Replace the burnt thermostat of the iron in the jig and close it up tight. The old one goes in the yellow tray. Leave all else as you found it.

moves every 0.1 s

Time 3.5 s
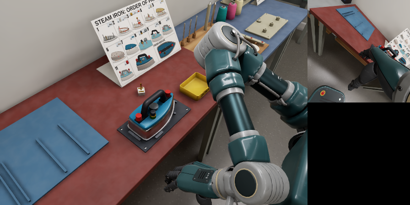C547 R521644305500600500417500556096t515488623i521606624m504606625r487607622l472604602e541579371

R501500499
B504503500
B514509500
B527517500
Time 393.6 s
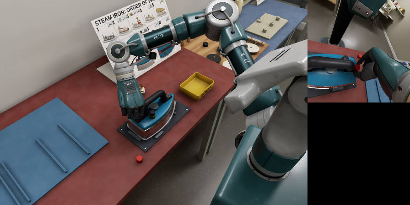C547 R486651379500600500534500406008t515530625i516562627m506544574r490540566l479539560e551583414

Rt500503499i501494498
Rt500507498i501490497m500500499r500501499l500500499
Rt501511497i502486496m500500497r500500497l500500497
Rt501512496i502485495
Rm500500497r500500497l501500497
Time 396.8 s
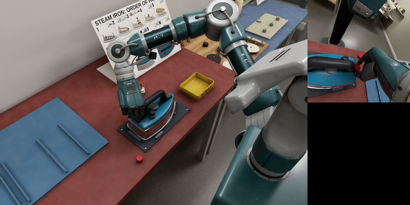C547 R486651379500600500534500406006t515531624i515561626m507545568r490542561l478541555e551583414

Ri504485495
R499500499t497515496
Ri504485495
Rt498516497i502484495
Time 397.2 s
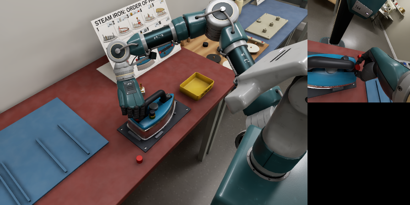C547 R486651379501600500534500406005t511532624i520560626m507545569r490542562l478541556e550583414

Ri501484495
Rt501515497i499484495
Rt497501500i502498499
Rt495498500i503501499
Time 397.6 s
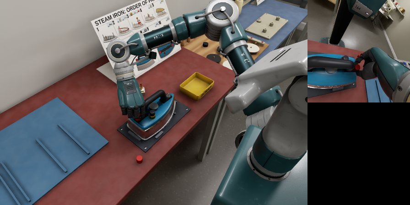C547 R486651379501600500534500406002t506535624i525558627m507545569r490542562l478541556e550583414

Rt496497500
Rt500496500i500503500
Rt506494500i494505500
Rt511495500i489505500
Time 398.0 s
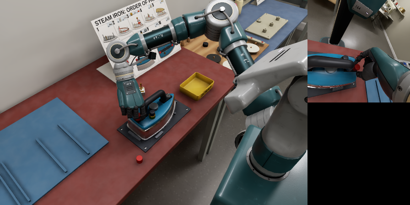C547 R486651379500600500534500406008t505530624i525562626m507545569r490542562l478541556e550583414

Rt512496500i490503500
Rt507501499i494498499
Rt503509498i499491498
Rt501515497i502485497
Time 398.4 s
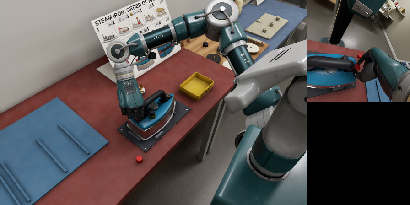C547 R486651379500600500534500406009t516530624i515562625m507545569r490542562l478541556e550583414

Rt498514497i503485497
hold
hold
Ri501486495l501500500
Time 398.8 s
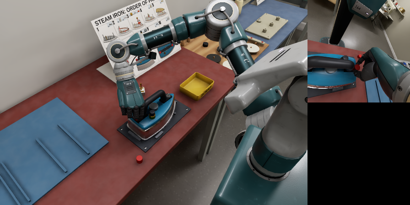C547 R486651379500600500534500406006t514532624i517561626m507545569r490542562l478541556e550583414

Rt499512496
Rt499513496
Ri503485495
hold
hold
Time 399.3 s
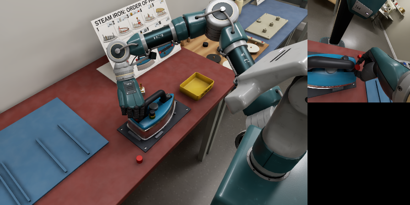C547 R486651379500600500534500406006t513532624i518561626m507545569r490542562l479541556e550583414

Rt499500500i500499500
Rt499497500i500502499
Rt499495500i501504499
hold
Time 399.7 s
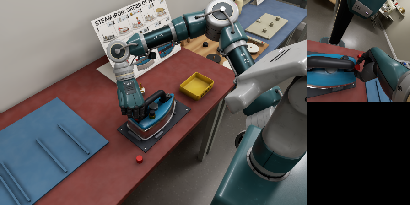C547 R486651379500600500534500406010t512529624i518564626m507545569r490542562l479541556e550583414

Rt502497500i499502500
Rt504499500i497501500
Rt504500500i496500500
Rt503502500i498498500
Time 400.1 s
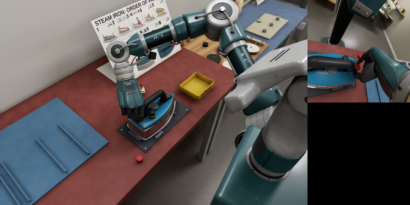C547 R486651379500600500534500406014t515527624i516565625m507545569r490542562l479541556e550583414

Rt502507499i500493499
Rt501513498i502487498
Rt500515497i502484497
Rt497513497
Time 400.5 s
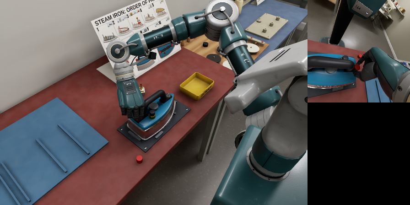C547 R486651379500600500534500406007t516531624i516562626m507545569r490542562l479541556e550583414

Ri502485496
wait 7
Rt502511497i502488496
Rt501503499i501496498
Rt500496500i500503499
Rt500495500i500503500
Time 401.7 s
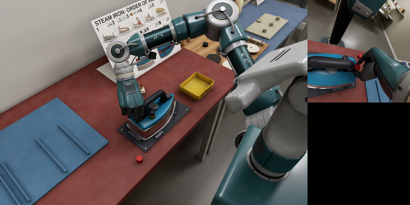C547 R486651379500600500534500406009t516530624i516563626m507545569r490542562l479541556e550583414

hold
Rt500498500
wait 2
Rm500500502r500499501l500499501
Rt499501500i499501499r500500502l500500502
Rm499500502r500500502l500500502
Rt500504500i500493499m499499504r500499503l500499503
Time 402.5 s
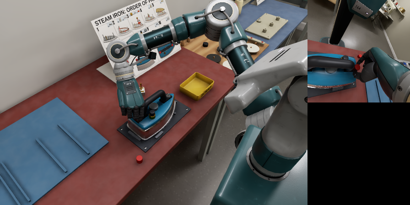C547 R486651379500600500534500406013t515527624i515565625m506545571r490542563l479540557e550583414

Rt500505500i500495500m500499503
Ri500498500
Rt500499500i500498500
Rt500504499i501493498m500500499
Rt501508498i502489497m500500497r500500497l500500498
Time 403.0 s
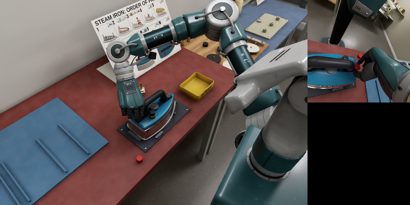C547 R486651379500600500534500406008t515530624i515562626m507544574r490540566l479539559e550583414

Rt501511497i502487496l501500497
Rm500500497r500500497
Rt501511497i502487496m500500497r500500497l501501497
Rt501510497m500500497r500500497
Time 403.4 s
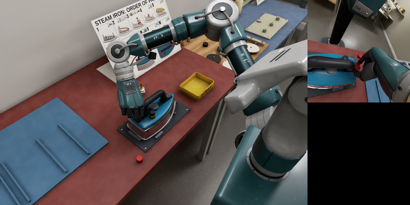C547 R486651379500600500534500406006t515531624i516561626m507544570r490540561l479540555e550583414

R500499499500498500500m500500497r500500497l500500498
R501500499500492500500m500500497r500500497l500500498
R501500499500486500500
R501499499500483500500m500500497r500501498l500501498
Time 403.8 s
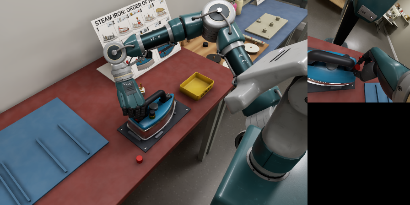C547 R486651379500600500548500412006t515532624i515561626m507544566r490540558l479540553e548584413

R501499499500482500500
R501499499501482500500
R501499499501483500500m500501498r499501499l500501499
R501499499500483500500
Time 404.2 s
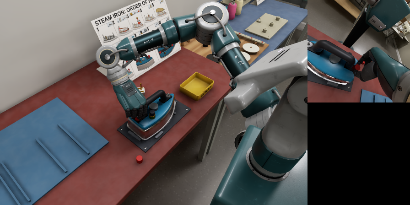C547 R486651379500600500569500428007t515531624i515561626m507545563r490542557l479541552e543585411

R500499499500483500500
R500500499501483500500r500501499e488498493
R500500499501483500500
R500499499500482500500
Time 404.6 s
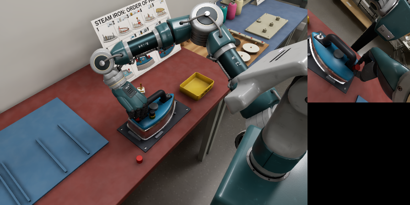C547 R486651379500600500585500448007t515531624i515561626m507545563r490543556l478541551e538584409

R500500499500482500500
R500500500500483500500
R500499500500483500500
R500500499501483500500
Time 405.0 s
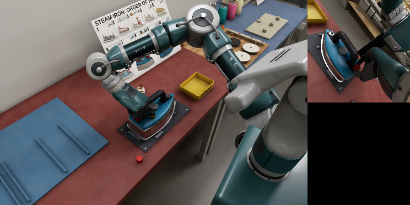C547 R486651379500600500596500472007t515532624i515561626m507545563r490543556l478541551e535585407

R500500499501485500500
R500500500500492500500
hold
hold
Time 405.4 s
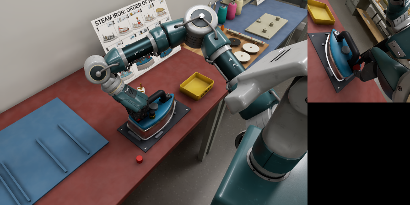C547 R486651379500600499598499483007t515532624i515561626m507545563r490543556l478541551e533585406

R500500499500500500500
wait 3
Rt501507498i501491497
Rt500503499i500497499
Rt500499500i500501500
Rt500499500i500501500
Rt500498500i500501500
Rt500497500i500502500
Rt500496500i500504500
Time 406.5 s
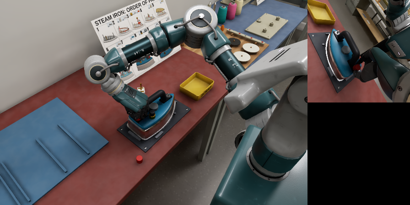C547 R486651379500600499598499482012t515528624i515565626m507545563r490543556l478541551e533585406

Rt500498500m500500501r500500501
Rm500499505r500498503l500499504
Rt501499501m500498507r500498506l500499503
Rm500498505r500499504l500498506
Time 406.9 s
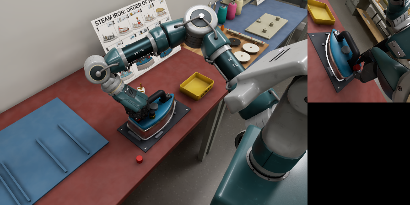C547 R486651379500600499598500482014t515526624i515568626m507543569r490541561l478540554e533585406

Rt500499500m500498504
R501499498500501500500m499499503r500500502l501499504
R500499499501506501500
R500499499501512501500m500501502r500500502
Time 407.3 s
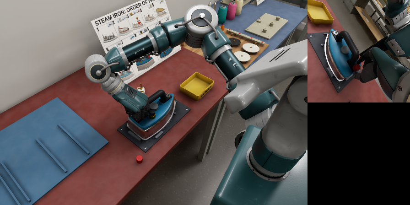C547 R486651379499600500597501476014t515526624i515568626m506542572r490541563l479539559e534585406

R500500499501516500500r500500502
R500500499500518500500r500500502
R500500499500519500500m500501501r500500502
R500499499500518500500m500501501
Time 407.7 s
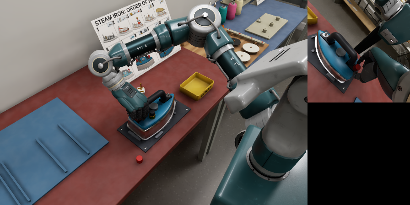C547 R486651379500600501587500451015t515526624i515568626m507543573r490540565l479539559e537585409

R500499499500518500500
R500500498500518500500
R501500498500519500500
R501500498500519500500e512498505
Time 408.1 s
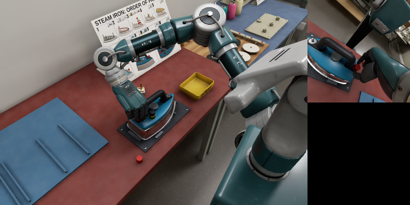C547 R486651379500600501570500429015t515526624i515568626m507543574r490541566l479539559e541586411

R500499499500518500500
R500499499500518501500
R500500499500518501500
R500500499500518500500
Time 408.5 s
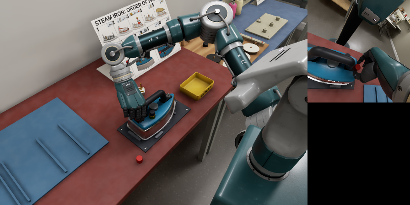C547 R486651379500600501548501413015t515526624i515568626m507543574r490541566l479539559e547585413

R500500499500517500500
R500500498500514500500
R500499499500509500500
hold
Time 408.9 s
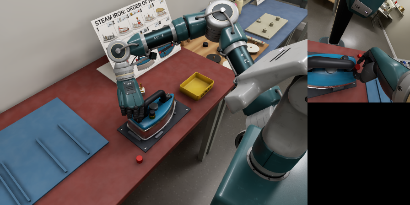C547 R486651379501600501532500405015t515526624i515568626m507543574r490541566l479539559e551585415

hold
hold
Rt500504500i500493499
hold
Ri500494500
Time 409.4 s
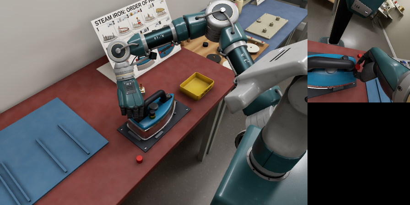C547 R486651379500600500532500405010t515529624i515564625m507543574r490541566l479539559e551585415

Rt500504500i500501500
Ri500501499
R500500499t500504500
Rt500501499i501494499
Rt500503499i501490499m500500497r500500498l500501498
Ri501492499r500500497l500500497
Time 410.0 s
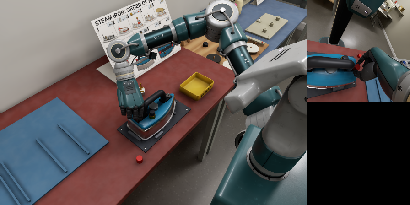C547 R486651379500600500532500405007t515531624i515563625m507544573r490541565l479539559e551585415

Rm500500497r500500497
R500500499501496500500t501504499m500500497r500500497l500500498
R500500499501489500500m500500497r500500497l500501498
R501499499500484500500t501505499i501493498m500500497
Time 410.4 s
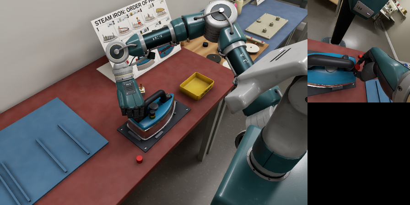C547 R486651379500600501539501408007t515531624i515562626m507544569r490541561l479540555e549585414

R501499500500483500500m500500497r500501498l500501498
R501500500500483500500t500506499i501492498r500501498e487499494
R501500499500482500500t500507498i501491497m500500497r500501498l500501498
R501499499501482500500i502489497r500501498l500501498
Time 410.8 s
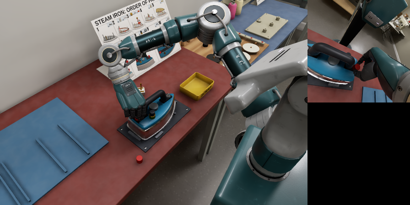C547 R486651379500600500562500421007t515532624i515563626m507544566r490541559l478541553e544585412

R501500500501483500500t501508498m500501498r500501498
R500500500500483500500i502489497l500501499
R500499500500483500500t502509497i502488496m499501499r499501498
R501500500501482500500l500500499
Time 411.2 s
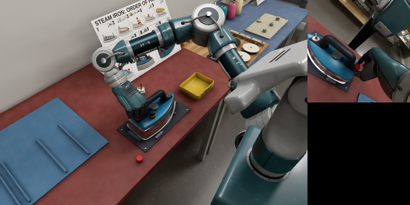C547 R486651379500600500580500440007t515532624i515563626m507545564r490543557l478542551e539585410

R501500500501482500500m500500499
R501500501500483500500
R501500501500483500500
R501499501501483500500
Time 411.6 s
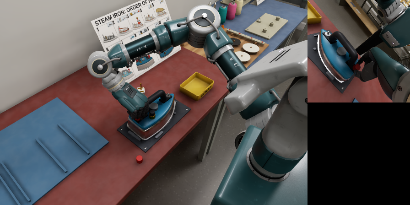C547 R486651379499600500593500463007t514532624i515562625m507545563r490543556l478542551e536586408

R500499500501483500500e493496494
R500499500501487500500
R500499500501493500500
hold
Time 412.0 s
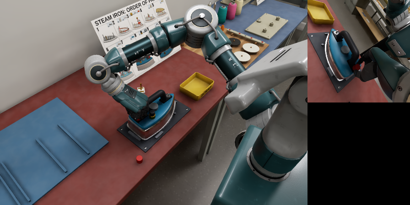C547 R486651379500600500598500481007t514532624i515562625m507545563r490543556l478542551e534585406

hold
R500500499500500500500
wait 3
Rt502508498i501491497
Rt501503499i501496499
Rt500499500i500501500
Rt500499500i500501500
Rt500498500i500501500
Rt500498500i500502500
Rt500497500
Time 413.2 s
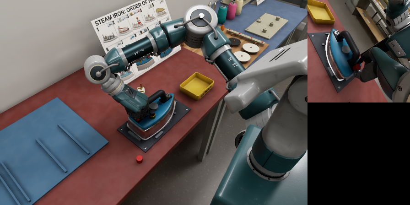C547 R486651379500600500598500481011t514529624i515566625m507545563r490543556l478542551e533585406

Rt500499500
Rt501499500i500502500m500499504r500499502l500499501
Rt501499501m500498507r500498506l501498505
Rt501498501m500498507r500499505l501499504
R500499499500505500500m500498504r500499503l501498504
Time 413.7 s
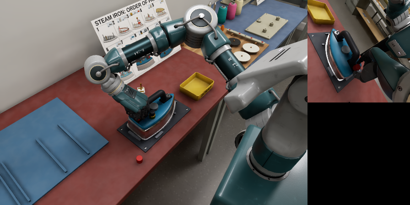C547 R486651379500600500598500481014t515527624i515568625m507543569r490541560l478540555e533585406

R500499500501512500500m500500502r500500502l501498503
R501500500501516500500m500500502r500500502l501499503
R501499499500518501500r500500502
R500499499500518501500m499500502r500500502
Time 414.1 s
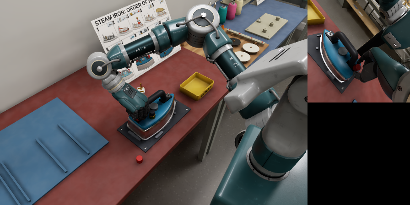C547 R486651379500600501592501461014t515526625i515568625m507542572r490541563l479538558e536585408

R500499499500518500500r500500502l500500501
R500500499500518500500m500501501r500500502
R500500499500518500500m500501501l500500501
R500500499500519500500m500501501r500499501
